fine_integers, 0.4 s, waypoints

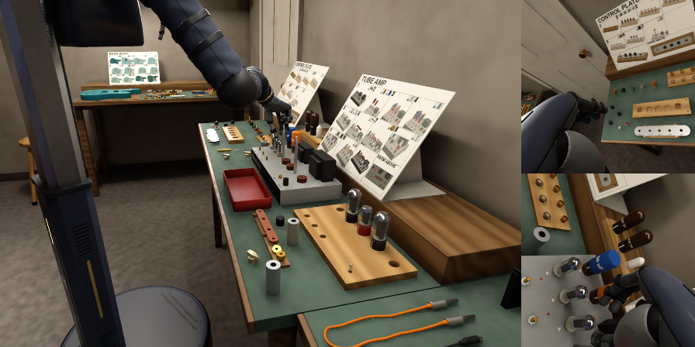R 538 -193 140, 4 -26 -97, 99 16 0, 31, tips 15 24 125, 24 70 125, 6 70 125, -10 40 66, -22 39 59. L 459 330 454, 0 0 -100, -100 0 0, 96, tips 15 12 123, 21 -106 124, 4 -106 125, -13 -107 122, -28 -104 102. Base. Camera -291 -955 450, 64 66 -38, 72 -69 0
53776,-19295,14028,19025,22299,-2486,3075,1497,2422,12479,2389,7005,12483,608,6990,12476,-1010,4028,6606,-2170,3940,5944,45898,32971,45385,22212,-22212,-2,9600,1503,1201,12308,2110,-10566,12423,398,-10621,12530,-1255,-10690,12154,-2816,-10437,10222,0,0,0

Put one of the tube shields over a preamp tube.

56800,-13272,14177,20452,22339,-1482,3751,1492,2136,12429,2393,7354,12507,609,7323,12494,-1012,4029,6608,-2163,3948,5926,45881,32968,45392,22213,-22213,1,9600,1503,1197,12309,2110,-10565,12424,398,-10619,12530,-1255,-10691,12154,-2816,-10436,10222,-4,-4,1
